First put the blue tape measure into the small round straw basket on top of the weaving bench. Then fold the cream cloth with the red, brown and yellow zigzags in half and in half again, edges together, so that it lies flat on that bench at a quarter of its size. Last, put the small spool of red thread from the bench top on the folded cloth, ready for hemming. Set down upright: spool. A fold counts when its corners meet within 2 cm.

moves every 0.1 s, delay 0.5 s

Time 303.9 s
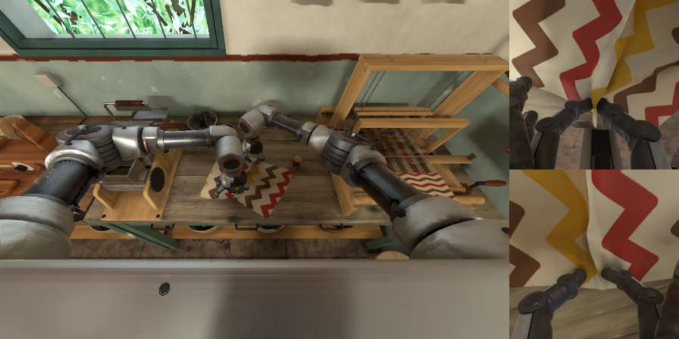C556 R500666374503600500406502535014t500483645i523599632m500515646r477601631e562589322 L484653327499600500600501500000t500510645i523422645m500493647r477422645e403580320 E500556

Rt500505500m500497501
Rm500497501
Rt500505500m500496500
Rt500503499i500504496m500496499
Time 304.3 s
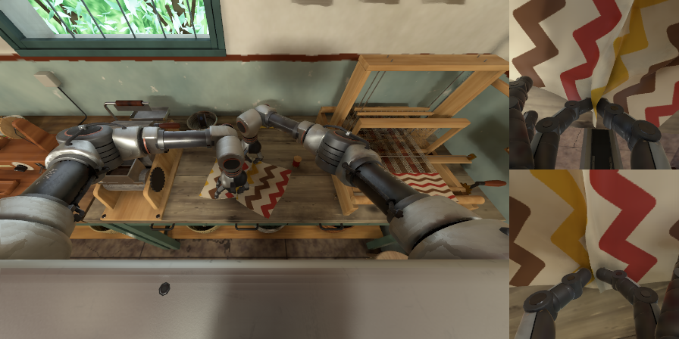C556 R500666374505600499406505535004t500488645i523598633m500509646r477601631e558588323 L484653327499600500600501500000t500510645i523422645m500493647r477422645e403580320 E500556

Rt500512494i500502498m500483491r500499501
Rt500520489i500499501m500471483r500496503
Rt500524486i500496503m500467478r500493506
Rt500523487i500495504r500493506
Ri500494504m500468479r500494505
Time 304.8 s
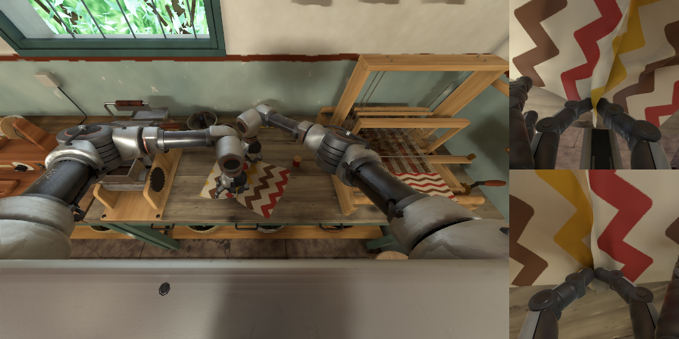C556 R499665374505600499406505535000t500491646i523598633m500507647r477601630e558588323 L484653327499600501600501500000t500510645i523422645m500493647r477422645e403580320 E500556

Ri500494504r500494504
R500499501
R501496500501500502500i500495503r500497502
R501493500501500503500i500495503
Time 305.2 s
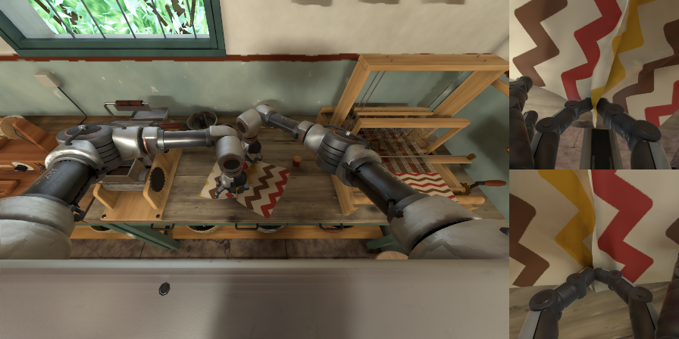C556 R499666374505600499406505535000t500493644i523595635m500505646r477597634e558588323 L484653327499600500600501500000t500510645i523422645m500493647r477422645e403580320 E500556

R500489500501500503500i500495503
R500489500501500503500i500496502
R500494500r500502498
Ri500498501
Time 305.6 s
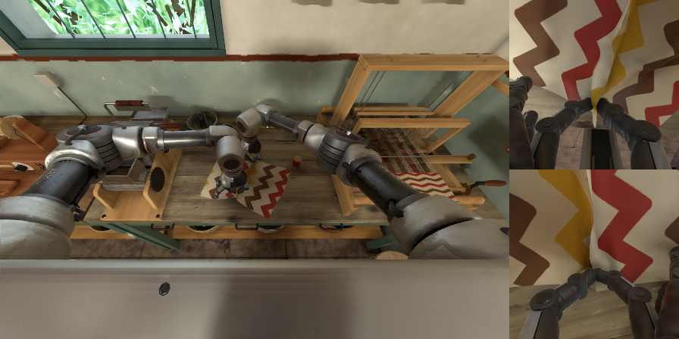C556 R499665374505600499406505535000t500495644i523589640m500505646r477587641e558588323 L484653327499600500600501500000t500510645i523422645m500493647r477422645e403580320 E500556

Ri500497501
hold
Ri500497501
Rt500519489i500499500m500470480r500507495
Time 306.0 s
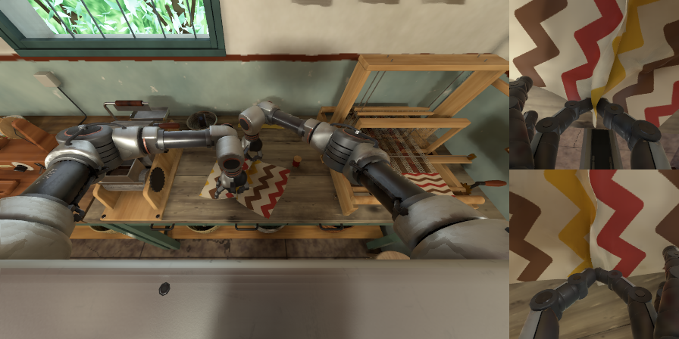C556 R499661374500600501406500535000t500494644i523584643m500505646r477587642e563587323 L484653327499600500600501500000t500510645i523422645m500493647r477422645e403580320 E500556

Rt500510494i500507496m500481488r500506496
Rt500494499i500514492m500501497r500512492
Rt500486501i500519489m500512500r500519486
Rt500487501i500516489m500513501r500516487
Ri500511491r500510492
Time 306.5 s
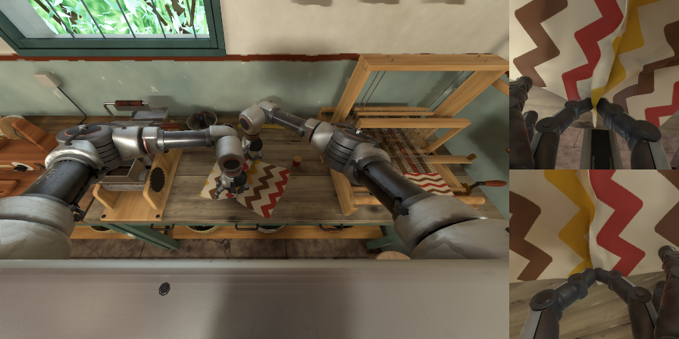C556 R500661374500600500406500535000t500494644i523580644m500505646r477584643e564587323 L484653327499600500600501500000t500510645i523422645m500493647r477422645e403580320 E500556

Ri500506495
Rr500504496
hold
hold
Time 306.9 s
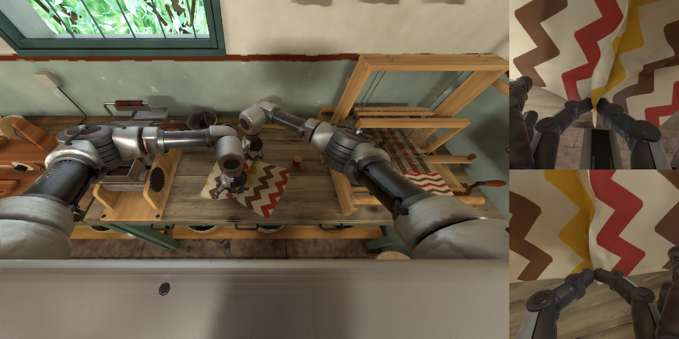C556 R500661374500600500406500535000t500490643i523591638m500507645r477592638e564587323 L484653327499600500600501500000t500510645i523422645m500493647r477422645e403580320 E500556

hold
R500503500r500502498
R500505500
hold
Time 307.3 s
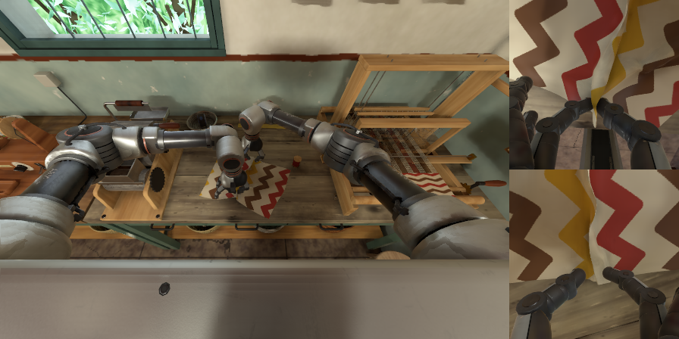C556 R500661374500600500406500535020t500481645i523602629m500518646r477601631e564587323 L484653327499600500600501500000t500510645i523422645m500493647r477422645e403580320 E500556

Rr500502498
hold
Rr500505496
R500501500
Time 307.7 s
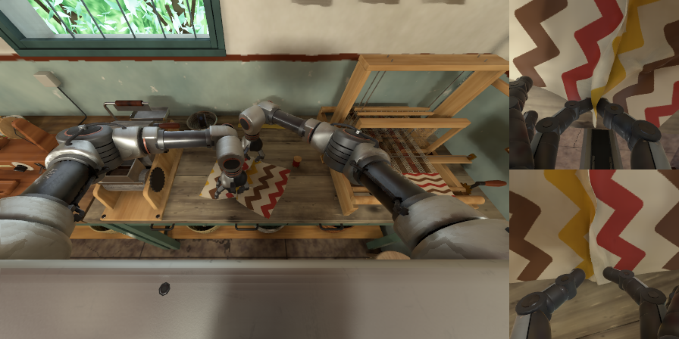C556 R500661374500600500406500535020t500480645i523603629m500518646r477599633e563587323 L484653327499600500600501500000t500510645i523422645m500493647r477422645e403580320 E500556

R502503501500500499500
R503505502499500498500
R502507501r500502498
R500507500
R500505500
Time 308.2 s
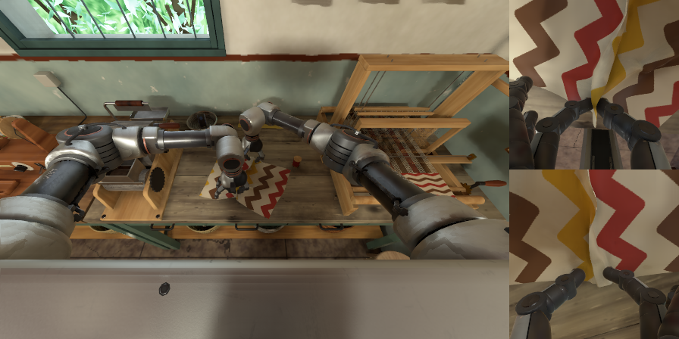C556 R500662374500600501406500535020t500480645i523603629m500518646r477598633e563588323 L484653327499600500600501500000t500510645i523422645m500493647r477422645e403580320 E500556

R500504500r500503498
R500504500
R500504500r500502498
Rm500501501
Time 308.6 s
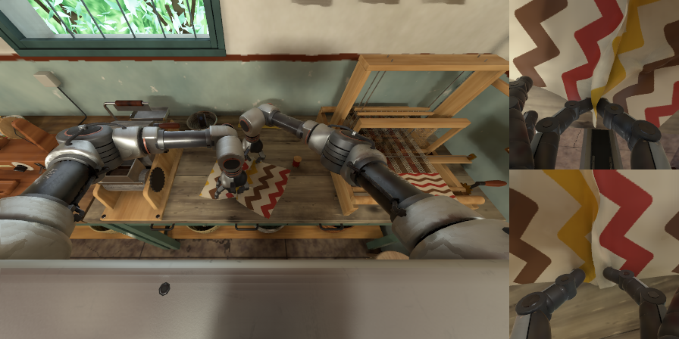C556 R501665374502600499406502535020t500480645i523603629m500518646r477601631e562588323 L484653327499600500600501500000t500510645i523422645m500493647r477422645e403580320 E500556

R501504500
hold
hold
R500504500t500503500m500498501
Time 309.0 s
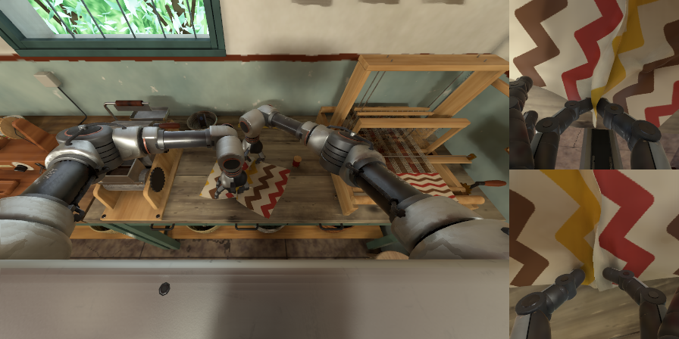C556 R500666375502600500406502535020t500480645i523603629m500518646r477602629e561589323 L484653327499600501600501500000t500510645i523422645m500493647r477422645e403580320 E500556

R497504501t500504500m500497501
R495504502m500497501
R495504502t500504501m500497501
R496504502t500504501m500497501
Rt500504500m500497501
R499504500t500505500m500497501
Rt500505500m500496501
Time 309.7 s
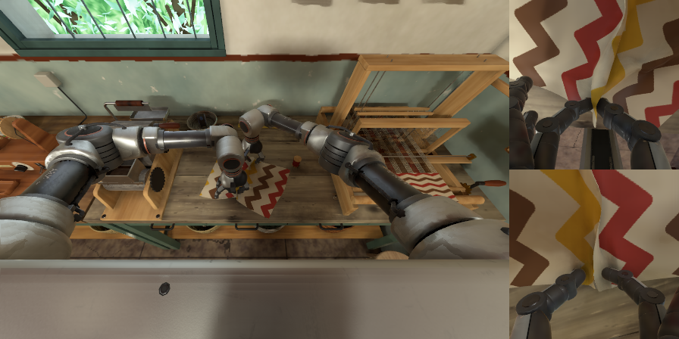C556 R500666375502600500406502535016t500481645i523603629m500515646r477603629e560589323 L484653327499600500600501500000t500510645i523422645m500493647r477422645e403580320 E500556

R500503500t500505500m500496500
Rt500505500m500496500
Rt500505500m500495500
Rt500501500m500497500
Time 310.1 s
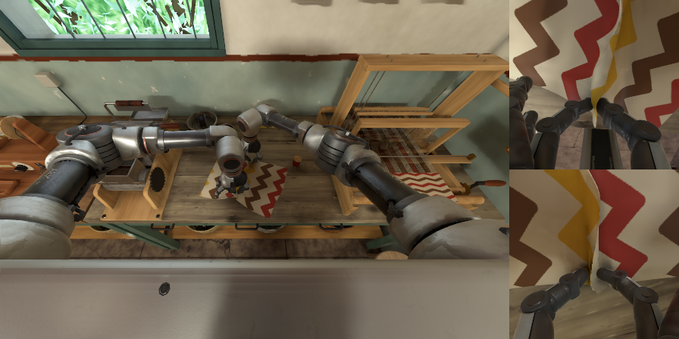C556 R498666376502600500406502535007t500485645i523603629m500510646r477603629e557588323 L484653327499600501600501500000t500510645i523422645m500493647r477422645e403580320 E500556

Rt500508497i500498501m500489495r500498502
Rt500517492i500495504m500476487r500494505
Rt500525486i500494505m500466477
Ri500494505r500494505
R500500501i500494505r500494505
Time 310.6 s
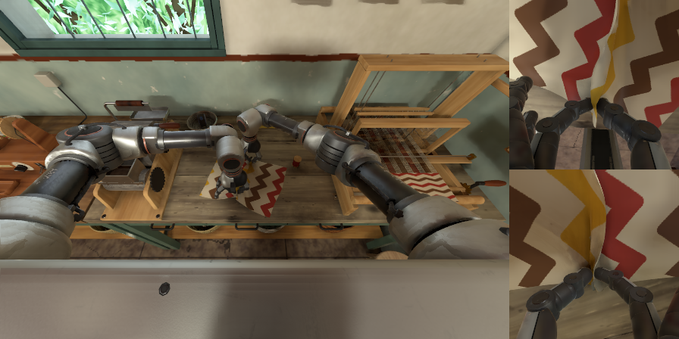C556 R498665375502600500406502535000t500489646i523603629m500507647r477603629e558588323 L484653327499600501600501500000t500510645i523422645m500493647r477422645e403580320 E500556

R500497501500499500500i500493505r500494505
R500492501i500493504r500493505
R501486500500498501500i500493504
R501483500501497501500i500493504
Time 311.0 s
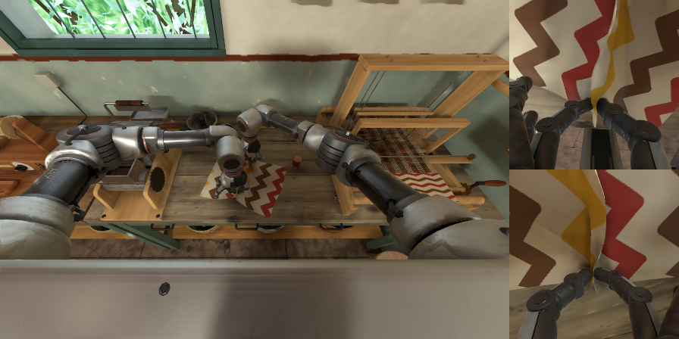C556 R498665375502600500406502535000t500489645i523598633m500506647r477598633e558588323 L484653327499600500600501500000t500510645i523422645m500493647r477422645e403580320 E500556

R500482501501498501500i500493504r500496502
R500483501500498501500i500493504r500496502
R500488501i500493503r500495503
R500495500i500495503r500495503
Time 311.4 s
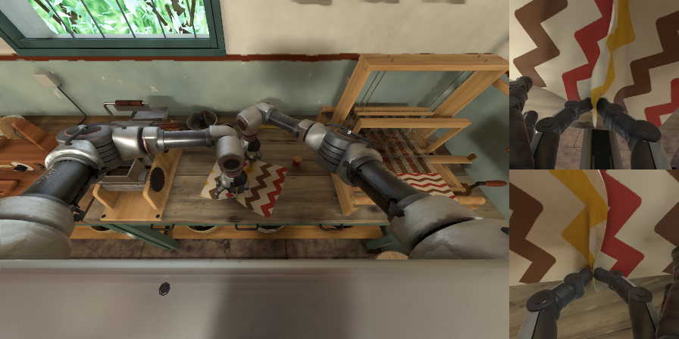C556 R498663375502600500406502534000t500489645i523590639m500506646r477591639e559587323 L484653327499600500600501500000t500510645i523422645m500493647r477422645e403580319 E500556

R500499500r500495502
Ri500498501r500497501
Rr500498501
Rr500497501
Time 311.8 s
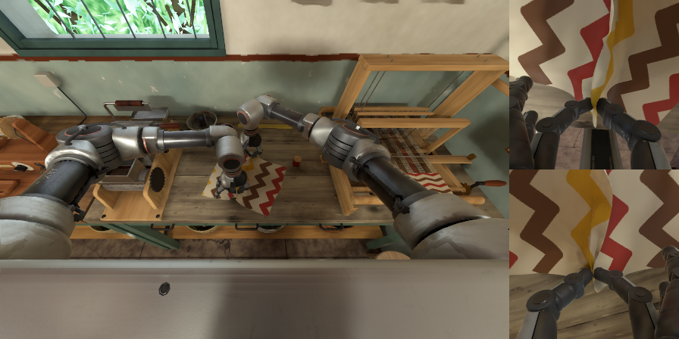C556 R498655376500600501405500530000t500489645i523582643m500506646r477586641e562584324 L484653327499600500600501500000t500510645i523422645m500493647r477422645e403580320 E500556

R496493501500498500500 L498493500
R489482502500496500500 L495483500
R482471504500494500500 L491473500
R477463505500492500500 L489466500
R472460505500491500500 L487462500
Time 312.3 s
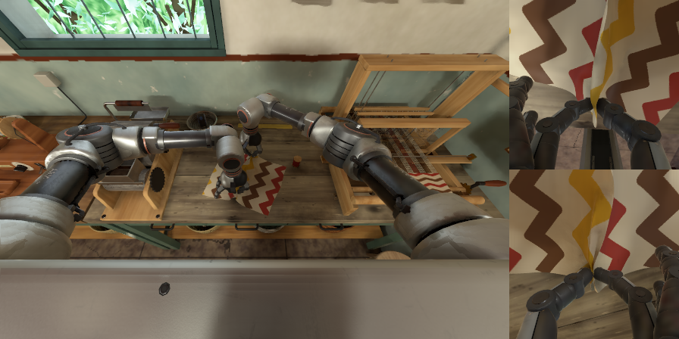C556 R498655376500600501405500530000t500489645i523577645m500506646r477581644e562584325 L484653327499600500600501500000t500510645i523422645m500493647r477422645e403580320 E500556

R470460505500491500500 L485461500
R468461505500490499500 L485462500500500499500
R466462505500490499500 L485464500
R470468504500492500500 L485469501
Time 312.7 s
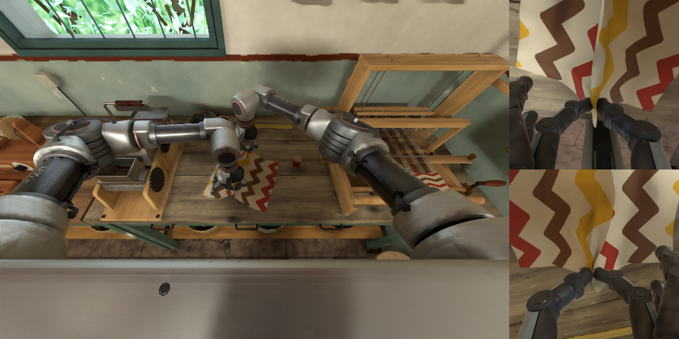C556 R492645377500600501403500523000t500489645i523577645m500506647r477578645e559580326 L481644327499600501600501499000t500510645i523422645m500493647r477422645e400577320 E500556

R477476504501494500500 L488477501
R487486503501497500500 L494487500
R496495502 L499495500
R500500501
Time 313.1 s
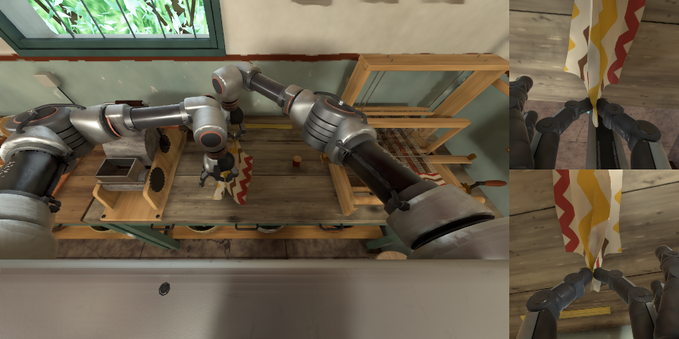C556 R479628379500600500400500508000t500489645i523577645m500506647r477578645e545568326 L474627327500600501600500500000t500510645i523422645m500493647r477422645e393568318 E500556

hold
hold
R500500500500499500500
hold
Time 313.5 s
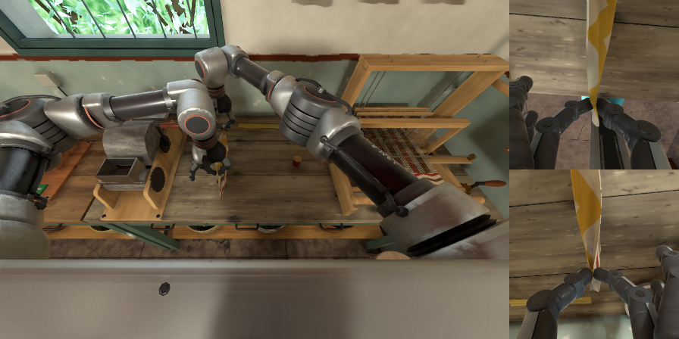C556 R471618381500600500400500501000t500489645i523577645m500506647r477578645e530559323 L470618328500600501600500500000t500510645i523422645m500493647r477422645e388562317 E500556

hold
hold
hold
hold
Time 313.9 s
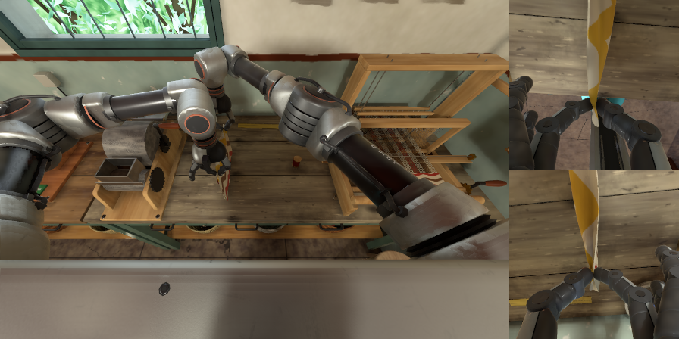C556 R470619381500600501400500501000t500489645i523577645m500506647r477578645e530559322 L470618327500600501600500500000t500510645i523422645m500493647r477422645e388562317 E500556

hold
hold
hold
hold
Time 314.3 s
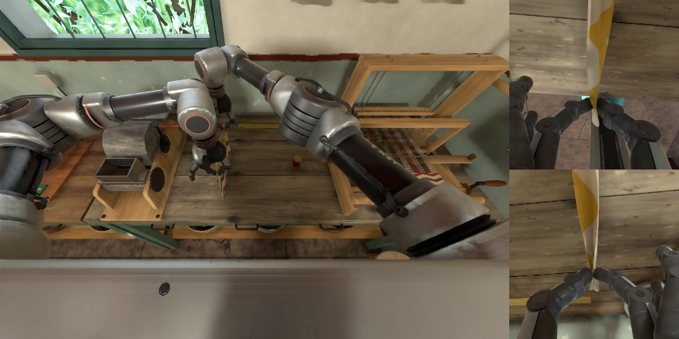C556 R471619381500600501400500500000t500489645i523577645m500506647r477578645e530559322 L470618327500600501600500500000t500510645i523422645m500493647r477422645e388562317 E500556

hold
hold
hold
hold
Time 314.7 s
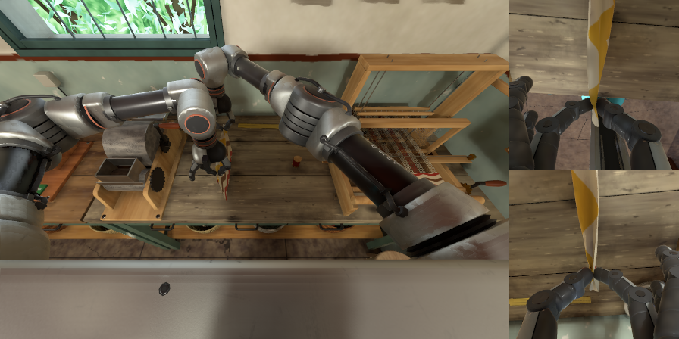C556 R471619381500600501400500500000t500489645i523577645m500506647r477578645e530559323 L470618327500600501600500500000t500510645i523422645m500493647r477422645e388562317 E500556

hold
hold
hold
hold
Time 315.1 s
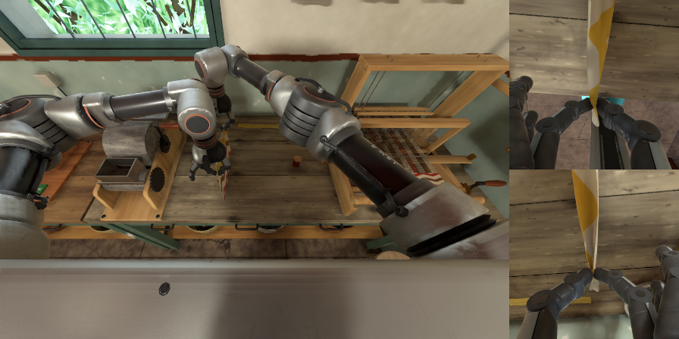C556 R471619381500600501400500500000t500489645i523577645m500506647r477578645e530559323 L470618327500600501600500500000t500510645i523422645m500493647r477422645e388562317 E500556

hold
hold
hold
hold
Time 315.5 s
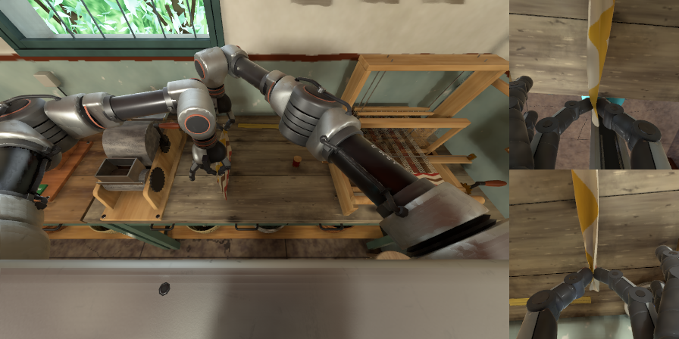C556 R471619381500600501400500500000t500489645i523577645m500506647r477578645e530559323 L470618327500600501600500500000t500510645i523422645m500493647r477422645e388562317 E500556

hold
hold
hold
hold
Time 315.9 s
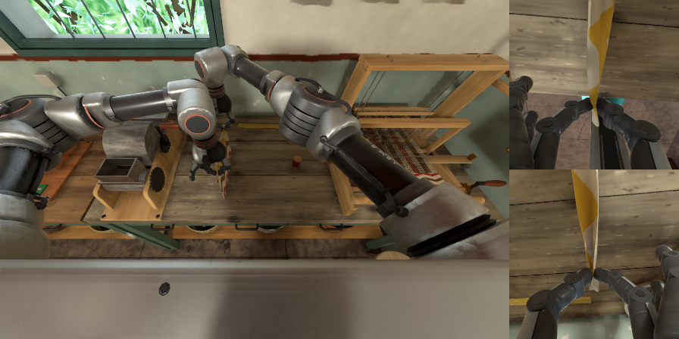C556 R471619381500600501400500500000t500489645i523577645m500506647r477578645e530559323 L470618327500600501600500500000t500510645i523422645m500493647r477422645e388562317 E500556

R509509500500500502500 L510509500500499502500
R520519500500500505500 L520519500500499505500
R530527501500500507500 L529526502500500507500
R535531501499500508500 L535529502500500508500
R535532500499500509500 L536531501500500508500
R534531499500500509500 L534532499500500508500
R534532499500500508500 L533532499501500507500
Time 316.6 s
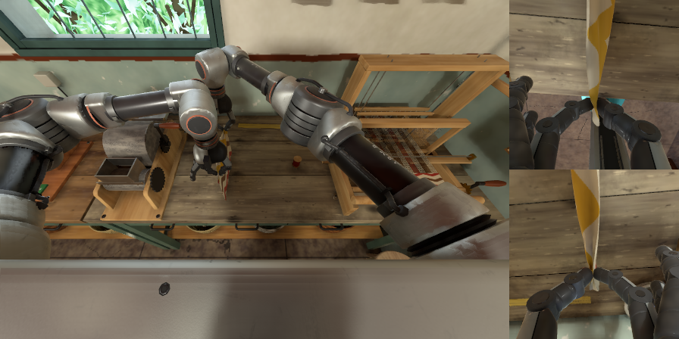C556 R472620381499600501400499500000t500489645i523577645m500506647r477578645e534560324 L472620328499600501600501500000t500510645i523422645m500493647r477422645e391563318 E500556

R534532500500500508500 L533532500501501507500
R535532500500500508500 L534532500500501508500
R535533500499500508500 L534532500500500508500
R534531500499500508500 L534530500501500507500
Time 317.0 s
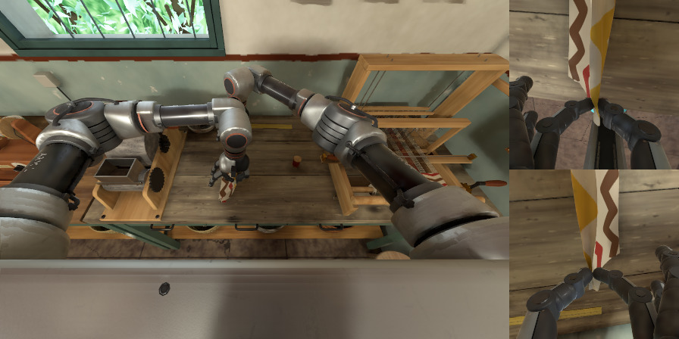C556 R485633381488599501401488500000t500490645i523577645m500506647r477578645e555573327 L485633328487599500599513500000t500510645i523422645m500493647r477422645e410569325 E500556

R532527500500500508500 L532527499501500506500
R529522500 L529521499501500503500
R526517500 L526516499
R522512500 L522513500
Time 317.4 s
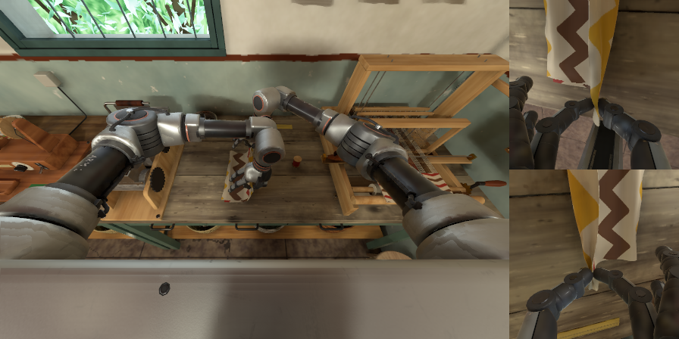C556 R501647381476597501403476500000t500490645i523577645m500506647r477578645e575585324 L500647328475597500597525500000t500510645i523422645m500493647r477422645e434576327 E500556

R519510500 L518510500
R511506500 L511505500
hold
hold
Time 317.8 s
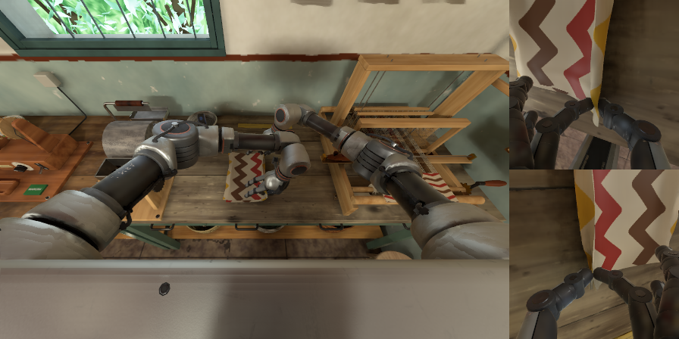C556 R514659381466594500406466500000t500490645i523577645m500506647r477578645e587594318 L514659327465594500594535500000t500510645i523422645m500493647r477422645e454582324 E500556

hold
hold
hold
R501500500i500501500m500467478 Lt500476487m500534478
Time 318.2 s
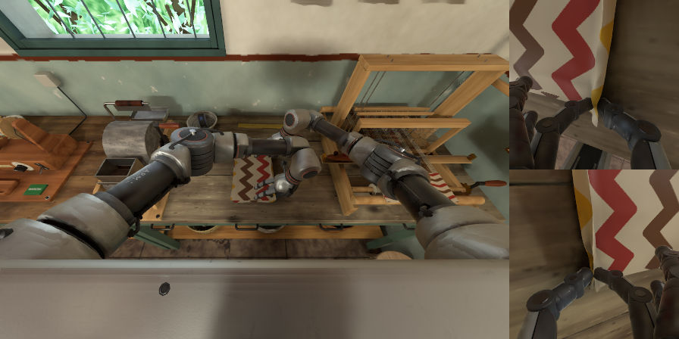C556 R522664381466594500406466500000t500490645i523577645m500506647r477578645e592595315 L522663327466594500594534500000t500510645i523422645m500493647r477422645e463584320 E500556

Rt500516491i500507497m500476485r500507497 Lt500484491i500493497m500525485r500493497
Rt500501497i500516491m500496496r500514492 Lt500499497i500486492m500505495r500486492
Rt500491500i500518490m500511500r500521487 Lt500510499i500481489m500490499r500479487
Rt500489500i500515490m500513500 Lt500512500i500486491m500487500
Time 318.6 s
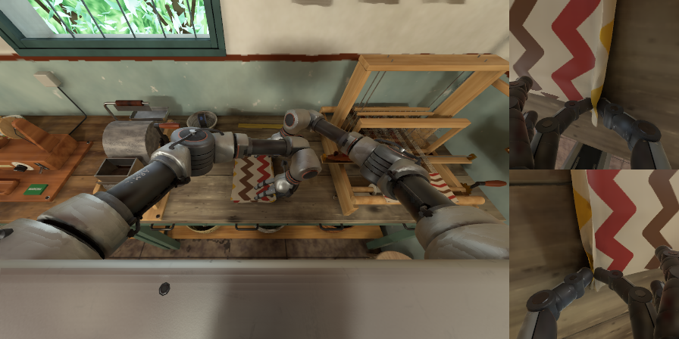C556 R523664381466594500406466500000t500490645i523577645m500506647r477578645e592595315 L522663327466594500594534500000t500510645i523422645m500493647r477422645e463584321 E500556

Rt500488501i500512490m500515501r500511492 Lt500513501i500488491m500486501r500489492
Rt500494501i500508493m500507501r500507495 Lt500506501i500492493m500493501r500493495
Rt500498500 Li500494495
Rm500499500 Lm500501500
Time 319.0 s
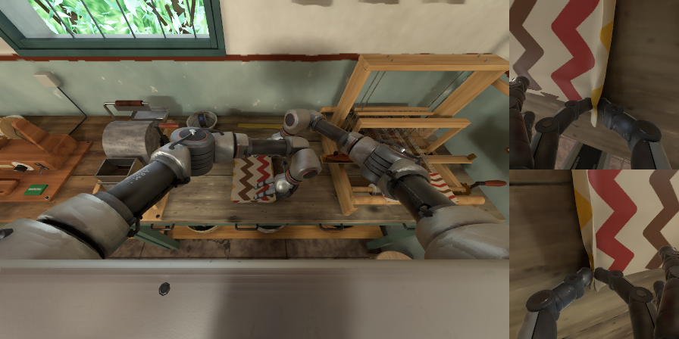C556 R523664381466594500406466500000t500489645i523583643m500507646r477583643e592595315 L522663327466594500594534500000t500510645i523417643m500493647r477417643e463584321 E500556

hold
hold
R504497500501495498500t500494500m500506500 L506497500501495499500t500506500m500494500
R509493500502489495500t500489500m500511500 L512492500502490496500t500510500m500489500
